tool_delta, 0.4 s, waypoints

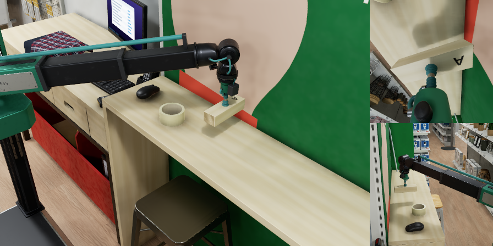R 137 724 1182, 0 100 0, 76 0 65, 0. Camera 846, 0 56 83, 100 0 0

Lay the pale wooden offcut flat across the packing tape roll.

R627447477500500500500
